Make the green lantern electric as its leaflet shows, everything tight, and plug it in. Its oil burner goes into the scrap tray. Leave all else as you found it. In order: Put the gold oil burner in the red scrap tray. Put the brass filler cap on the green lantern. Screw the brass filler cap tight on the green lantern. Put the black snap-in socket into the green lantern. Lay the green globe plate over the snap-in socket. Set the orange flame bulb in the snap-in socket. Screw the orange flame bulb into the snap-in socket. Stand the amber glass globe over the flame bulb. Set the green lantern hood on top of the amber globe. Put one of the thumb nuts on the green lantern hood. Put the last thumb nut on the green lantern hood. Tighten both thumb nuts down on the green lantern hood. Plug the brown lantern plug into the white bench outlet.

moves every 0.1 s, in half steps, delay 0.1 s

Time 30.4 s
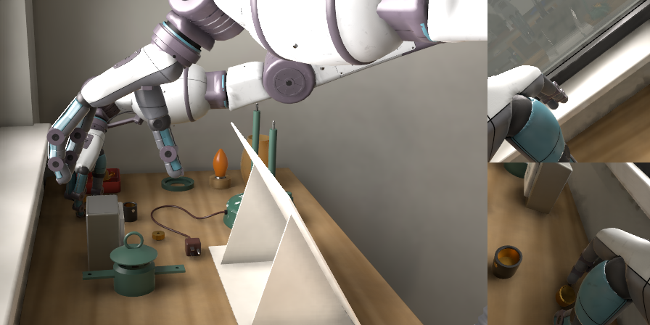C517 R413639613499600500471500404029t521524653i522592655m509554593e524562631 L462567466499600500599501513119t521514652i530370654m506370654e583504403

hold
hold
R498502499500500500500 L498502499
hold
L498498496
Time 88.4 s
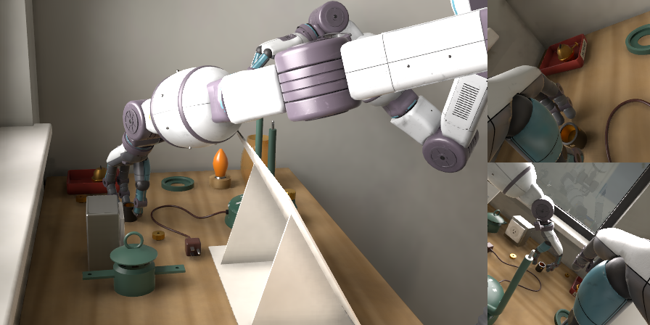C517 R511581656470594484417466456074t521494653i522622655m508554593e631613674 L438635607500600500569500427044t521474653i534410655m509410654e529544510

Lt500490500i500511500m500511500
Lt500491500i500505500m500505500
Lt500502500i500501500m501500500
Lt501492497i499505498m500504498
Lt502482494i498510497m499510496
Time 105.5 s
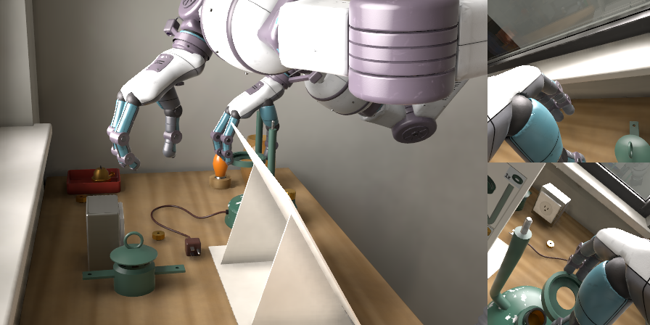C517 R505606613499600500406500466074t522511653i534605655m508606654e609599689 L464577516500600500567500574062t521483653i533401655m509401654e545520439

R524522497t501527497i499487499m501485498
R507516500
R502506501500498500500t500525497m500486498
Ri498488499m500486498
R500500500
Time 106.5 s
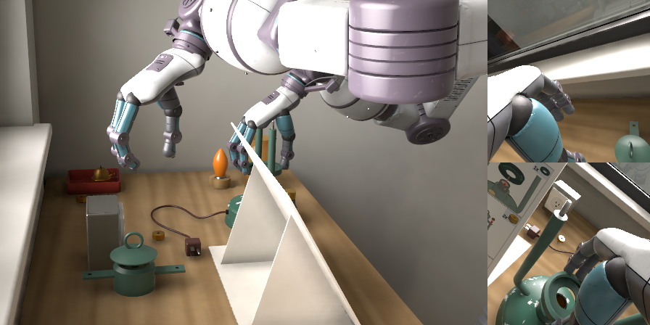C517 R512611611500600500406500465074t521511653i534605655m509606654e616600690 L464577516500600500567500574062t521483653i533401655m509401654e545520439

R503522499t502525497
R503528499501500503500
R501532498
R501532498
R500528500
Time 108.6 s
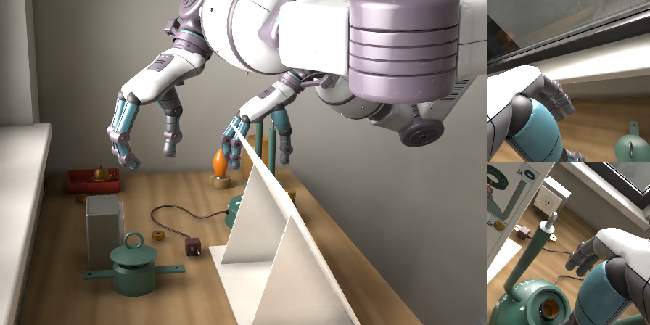C517 R508606612501600502403502475098t521499653i534617655m509618655e612601687 L464577516500600500567500574062t521483653i533401655m509401654e545520439

R442470518502540494500
R441472523501540496500
R444476529501540498500
R445482542502540501500
R450492556502540501500
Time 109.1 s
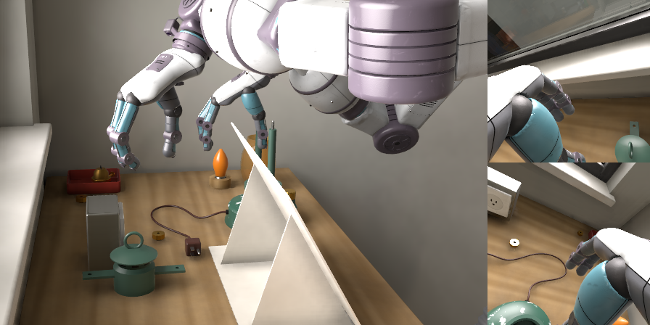C517 R494599618506600500401506510100t521498653i534618655m509618655e594603678 L464577516500600500567500574062t521483653i533401655m509401654e545520439

R455502573501540503500
R463512586502540504500
R472520597503542502500
R483524602502542501500
R492524601502540501500
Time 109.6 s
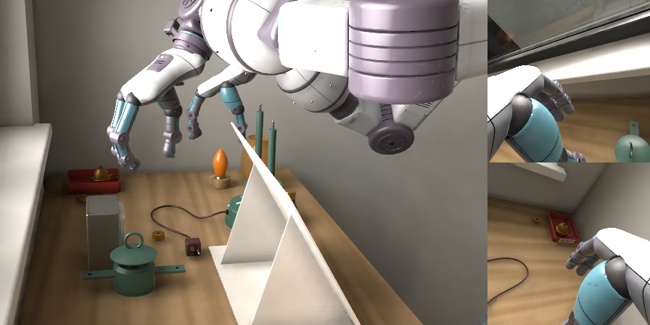C517 R484601638504600498411505545100t521498653i534618655m509618655e592603676 L464577516500600500567500574062t521483653i533401655m509401654e545520439

R498520598503540502500
R502516596505540503500
R504514590507540505500
R505520574507534505500
R506526555505526503500
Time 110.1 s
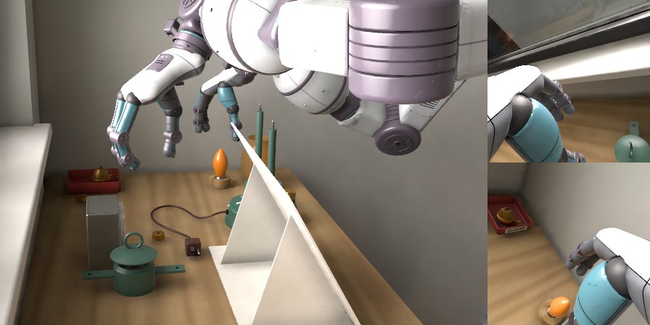C517 R484605662501600498431502573100t521498653i534618655m509618655e597604678 L464577516500600500567500574062t521483653i533401655m509401654e545520439

R505534532503514502500
R504534512e518504502
R502524501
R500508500
hold
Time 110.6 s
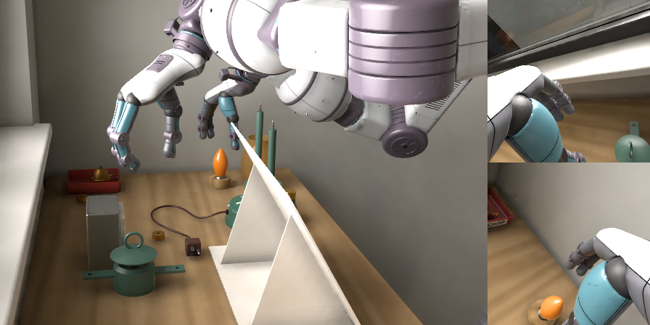C517 R484612667500600500438500578100t521498653i534618655m509618655e601606678 L464577516500600500567500574062t521483653i533401655m509401654e545520439

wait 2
Rt500504500i500499499m500497500
R500500500500502500500t500507500i500495499m500493500
Rt500510500i500492500m500490500
R500502500500500500500t500510500i500491500m500490500
R500510500t500510500i500490500m500490500
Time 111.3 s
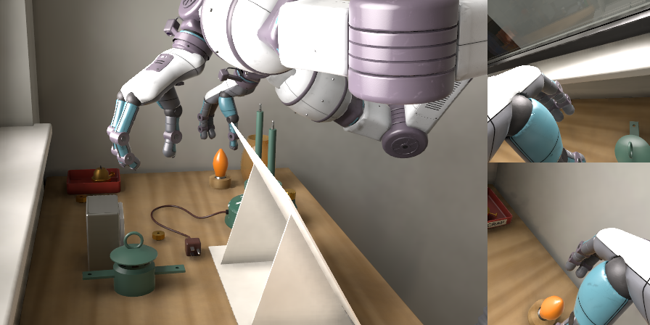C517 R485612667500600500438500579087t521505653i534613654m509611655e601606678 L464577516500600500567500574062t521483653i533401655m509401654e545520439

R502520501t500504500i500495500m500495500
R503534499t500503500i500495500m500496500
R502542501i500498500
R503546499t500511500i499494500m500494499
R502544501t500501500i500498500m500499500
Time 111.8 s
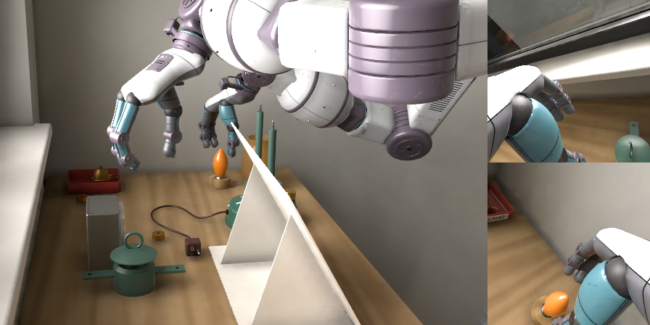C517 R485618667500600500438500579068t521513653i534603655m509602655e604607677 L464577516500600500567500574062t521483653i533401655m509401654e545520439

R500538500t500499500m500501500
R500530500i500501500
R500518500
R500512500
hold
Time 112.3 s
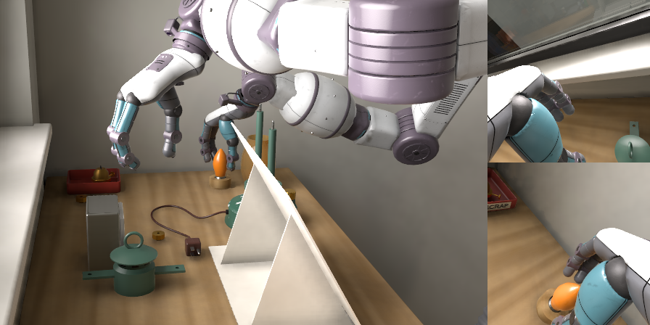C517 R485627667500600500438500579065t521515653i534600655m509601654e608609675 L464577516500600500567500574062t521483653i533401655m509401654e545520439

hold
hold
Rt500504500i500497500m500496500
Rt500507500i500493500m500493500
Rt500510500i500490500m500490500
Rt500511500i500489500m500490500
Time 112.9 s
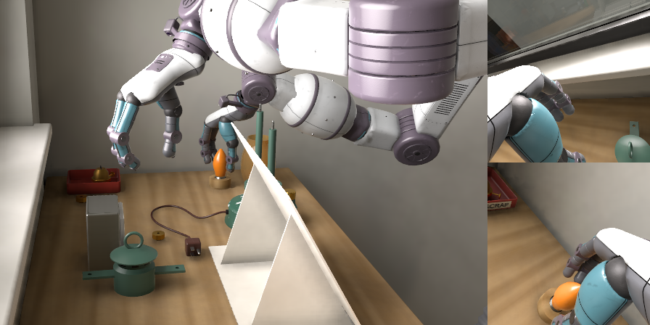C517 R485627667500600500438500579059t521518653i533597655m509597654e608609675 L464577516500600500567500574062t521483653i533401655m509401654e545520439

Rt500510500i500489500m500489500
Rt500510500i500489500m500489500
Rt500510500i500495500m500495500
Rt500499500m500499500
Rt501509497i499495498m500495498
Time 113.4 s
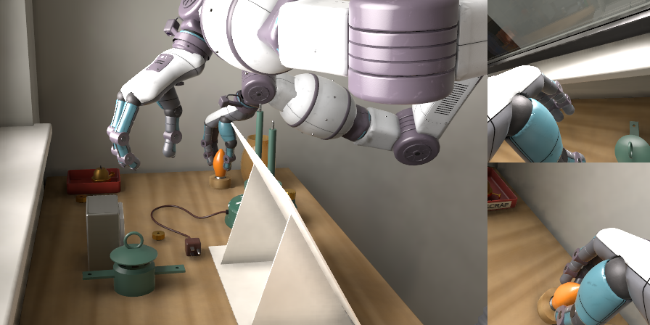C517 R485627667500600500438500579032t521531654i534583655m509583655e608609675 L464577516500600500567500574062t521483653i533401655m509401654e545520439

Rt502519494i499490497m499490496
Rt503528491i498487496m499487495
hold
Rt503527492i498486496m500487495
hold
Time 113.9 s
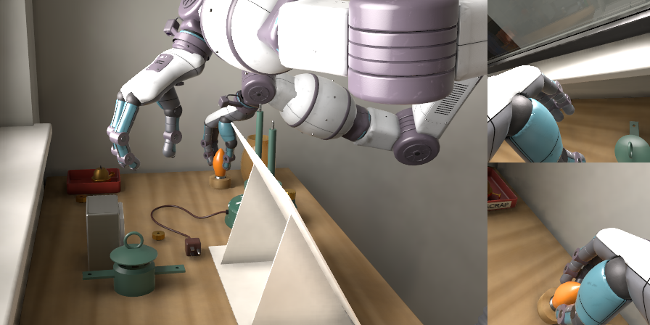C517 R485627667500600500438500579029t521533653i533582654m509582654e608609675 L464577516500600500567500574062t521483653i533401655m509401654e545520439

R500492500
R500482500e492492509
R499466497
R499454494500498500500
R500450483498486499500
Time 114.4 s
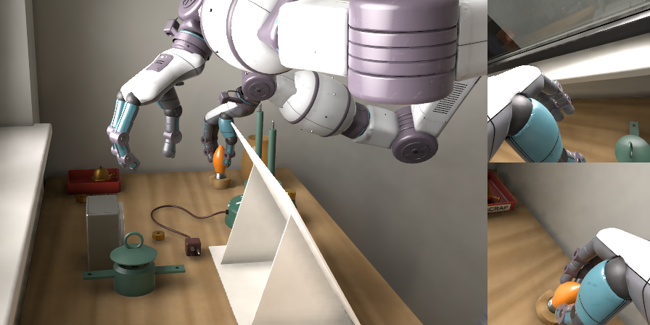C517 R485624667500600500438500579029t521533653i534582654m509582654e607608676 L464577516500600500567500574062t521483653i533401655m509401654e545520439

R499456470499472497500
R500466461499464497500
R498474457497460498500
R499480456497458498500
R499482456497458498500
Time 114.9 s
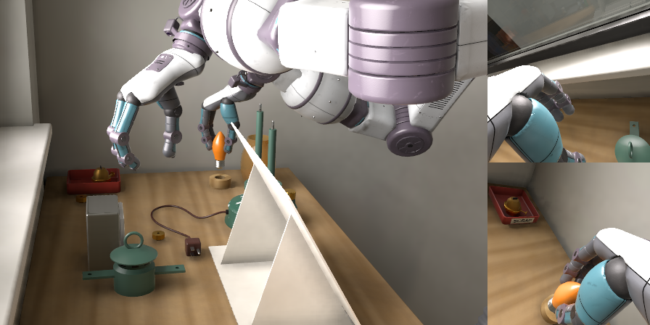C517 R485614660501600500422501562029t521533653i534582654m509582654e604605680 L464577516500600500567500574062t521483653i533401655m509401654e545520439

R500484454497458498500
R500482457498458499500e498480525
R502484458498460499500e498478525
R502484458498460499500
R502484458498458499500
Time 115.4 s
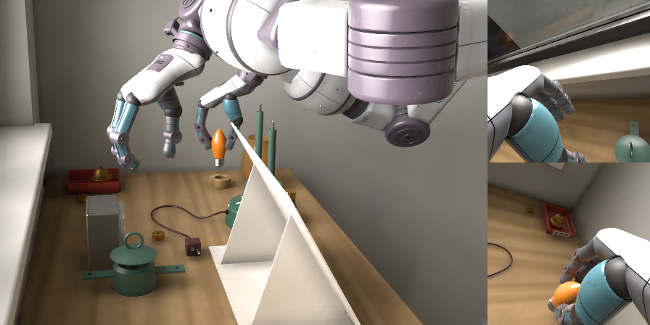C517 R485610649503600500405503530028t521533653i534582654m509582654e604600686 L464577516500600500567500574062t521483653i533401655m509401654e545520439

R502486458498458499500
R504488459496458499500
R504488459497458501500
R505488460497458501500
R506486463498458499500
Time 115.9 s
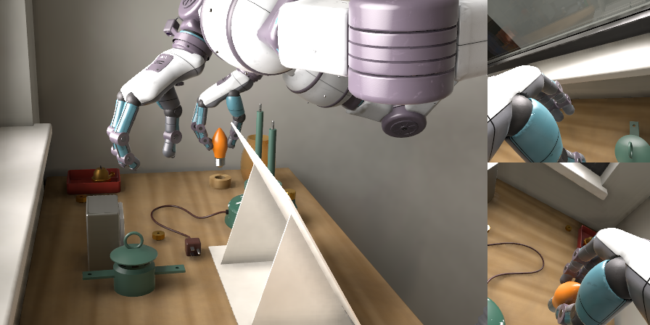C517 R486606638504600501400504494028t521533653i534582654m509582654e602595691 L464577516500600500567500574062t521483653i533401655m509401654e545520439

R508488464498458499500
R509488462497458501500
R510490463497458501500
R512488465497458501500
R514490466497458501500
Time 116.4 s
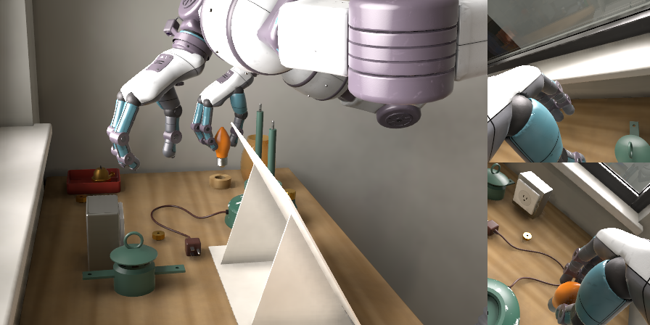C517 R488603629503600502409504459028t521533653i534582654m509582654e599590694 L464577516500600500567500574062t521483653i533401655m509401654e545520439

R514490466497460501500
R515490467497460501500
R520490467497458501500e486494500
R524490468497458501500
R527490470497458501500
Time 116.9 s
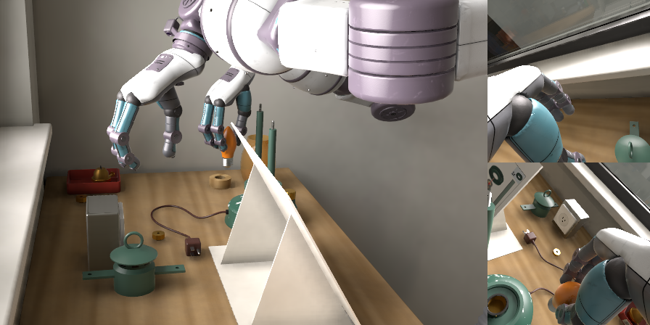C517 R492600620501600502430502429028t521533653i534582654m509582654e595587696 L464577516500600500567500574062t521483653i533401655m509401654e545520439

R534490472497458501500
R540490474496458499500
R548488479497460498500
R553486483498460499500
R554492488498462499500
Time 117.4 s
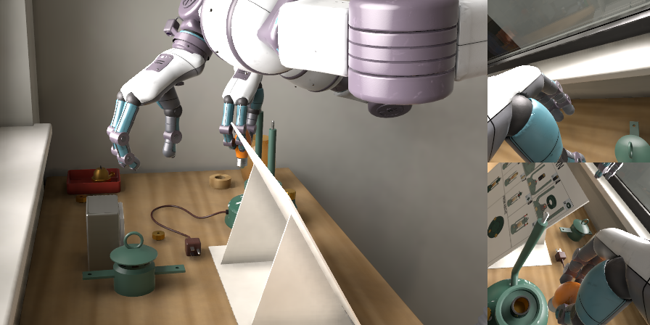C517 R501597613500600500460500408028t521533653i534582654m509582654e593585698 L464577516500600500567500574062t521483653i533401655m509401654e545520439

R551500493498468499500
R536510498499480497500e512502503
R520516499
R508514498
hold
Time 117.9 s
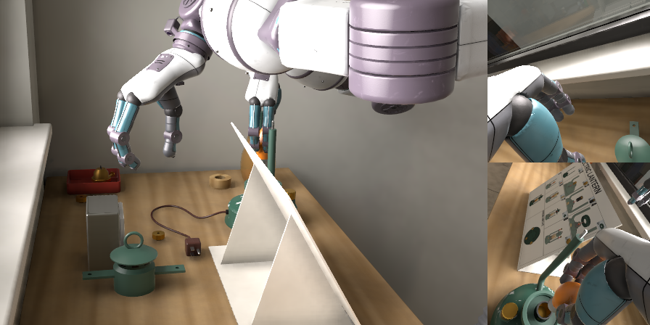C517 R511598611500600500481500402028t521533653i534582654m509582654e596584700 L464577516500600500567500574062t521483653i533401655m509401654e545520439

hold
hold
Re502512489
Re502534472
Re503550456
Re500556450
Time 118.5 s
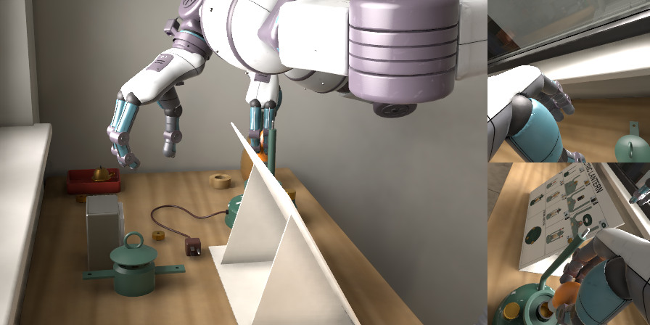C517 R512598611500600500481500402028t521533653i534582654m509582654e597586697 L464576516500600500567500574062t521483653i533401655m509401654e545520439

R498500499e500552447
Re498550446
Re497544447
hold
hold
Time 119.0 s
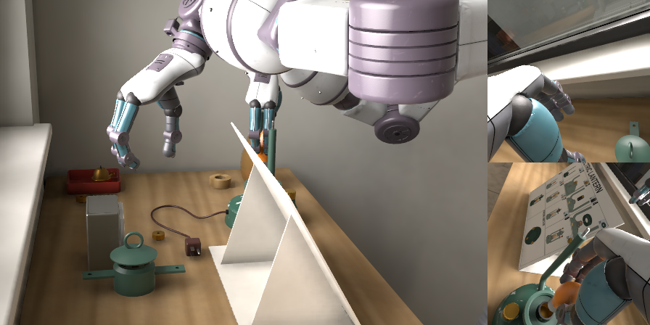C517 R512599611500600499481499402028t521533653i534582654m509582654e597600684 L464577516500600500567500574062t521483653i533401655m509401654e545520439

hold
R502504501
R503508502502500501500
R504516505
R504520505501500503500
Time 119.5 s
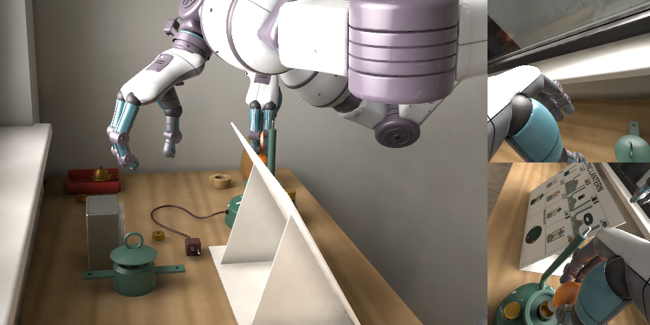C517 R512600611500600500481500402028t521533653i534582654m509582654e597601683 L464577516500600500567500574062t521483653i533401655m509401654e545520439

R502526504e521512495
R502528501
R500526500
R500520500
R502518501
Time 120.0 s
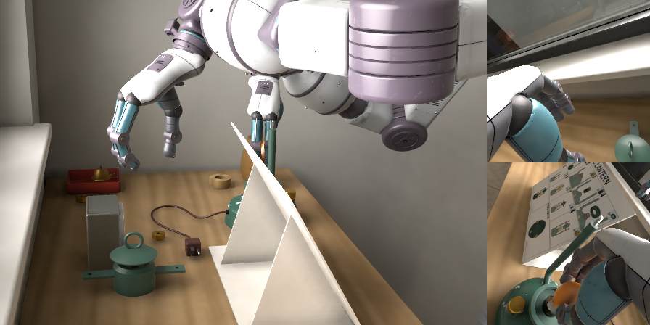C517 R512606612499600500481500402028t521533653i534582654m509582654e602603682 L464577516500600500567500574062t521483653i533401655m509401654e545520439

R502516501
R499510502
R499504502500506500500
R502502501500536500500
R502502501502568501500e558534474
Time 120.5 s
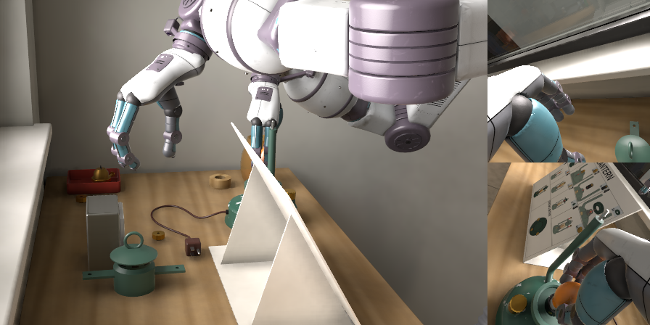C517 R512609612499600500480500402028t521533653i534582654m509582654e604603682 L464577516500600500567500574062t521483653i533401655m509401654e545520439

R503504499502588501500e568546457
R503504499502594501500e564550445
R504504498502594501500e555550433
R504504498502594501500e542550420
R504502498502594501500e529550408
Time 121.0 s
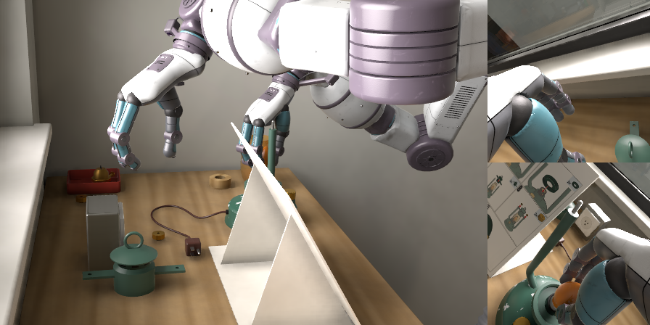C517 R512609612500600501421500438028t521533653i534581654m509582654e617614671 L464577516500600500567500574062t521483653i533401655m509401654e545520439

R502502497502594501500
R502504497503594499500
R502504497503594499500
R501502496503594499500
R501502496503588499500
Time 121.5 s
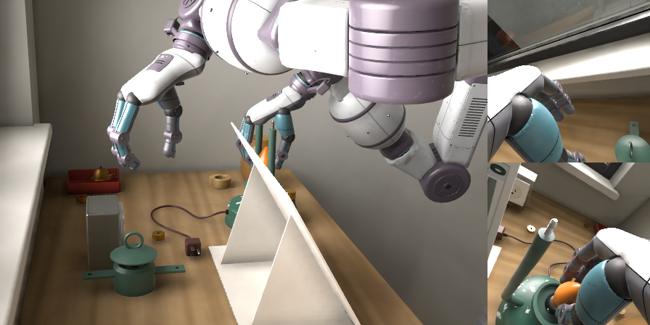C517 R513609612500600500401500515028t521533653i534581654m509582654e620625646 L464577516500600500567500574062t521483653i533401655m509401654e545520439

R501502496503556499500
R501502496503524499500
R501502498
R500502500501500498500
hold
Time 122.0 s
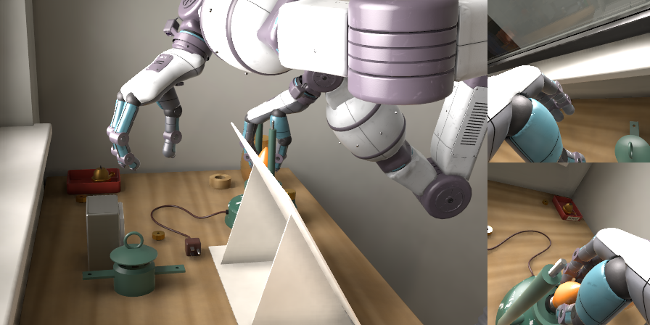C517 R513609611500600501416499554028t521533653i534581654m509582654e616628632 L464577516500600500567500574062t521483653i533401655m509401654e545520439

R501502498
Rt502514497i499493498m499493498
Rt500499500i500499500m500499500
R500502500498482499500i500501500m500501500
R496502499500448500500
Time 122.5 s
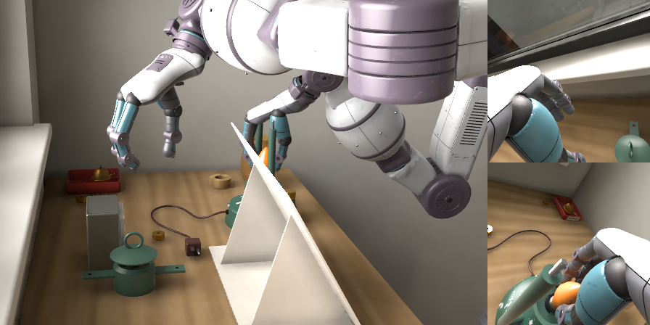C517 R513609611500600501416500553031t521531653i534582654m509582654e615628632 L464577516500600500567500574062t521483653i533401655m509401654e545520439

R494500501500424500500t500500499i500501500m500501500
R499498502498414499500t500499500i500501500m500501500
R501498503497416501500t500496500i500505500m500505500
R499498502497416501500t500492500i500508500m500508500
R500498500496416499500t500492500m500507500
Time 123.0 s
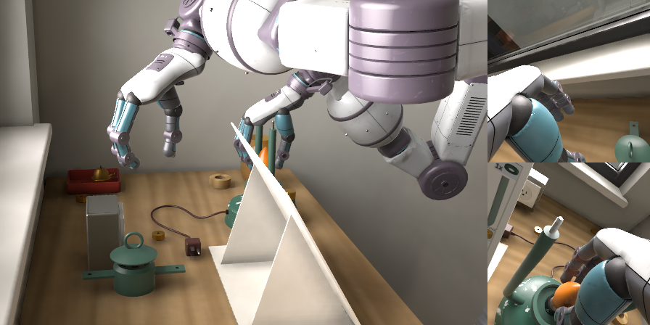C517 R512609611500600502400500491038t521528653i534586654m509586654e619623651 L464577516500600500567500574062t521483653i533401655m509401654e545520439

R499496502496414499500t500496500i500504500
R499496502496414499500t500500501
R499496502496414499500t500501500m500501500e467452574
R499496502497414498500e454454561
R500496500497414498500t500501500e445456549
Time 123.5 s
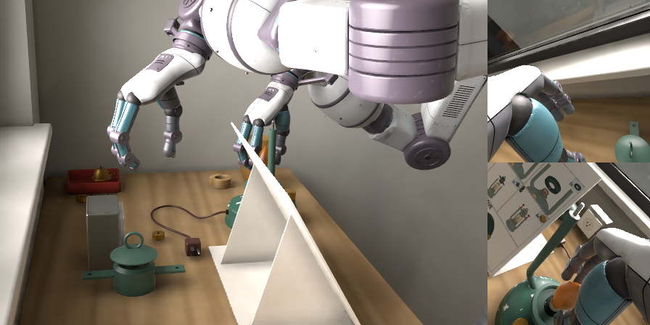C517 R512608611499600501433501425049t521523653i534592654m509592654e615612674 L464577516500600500567500574062t521483653i533401655m509401654e545520439

R500496500497432498500
R500498500497464498500
hold
hold
R500500500
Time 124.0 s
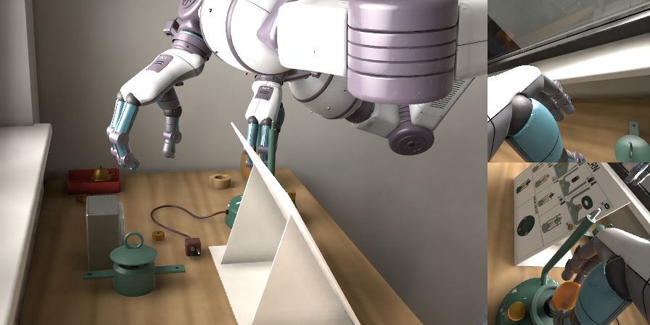C517 R512608611500600500466500406048t521524653i534592654m509593654e606605681 L464577516500600500567500574062t521483653i533401655m509401654e545520439

hold
hold
hold
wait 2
Rt500504500i500497500m500497500
R500502500t500507500i500493500m500494500
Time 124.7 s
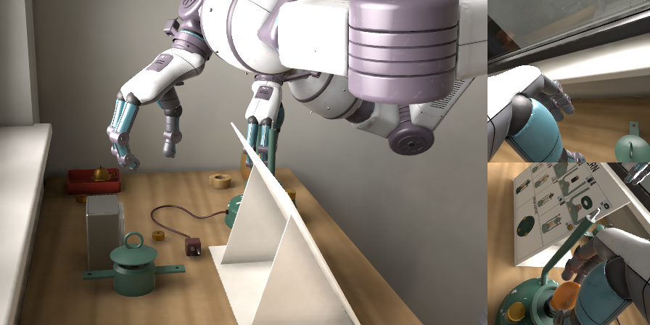C517 R512608611500600500466500406048t521524653i534592654m509593654e606605681 L464577516500600500567500574062t521483653i533401655m509401654e545520439

Rt500510500i500490500m500491500
Rt500510500i500490500m500489500
Rt500504500i500495500m500496500
Rt500504499i499498499
Rt501515496i498493498m500495498
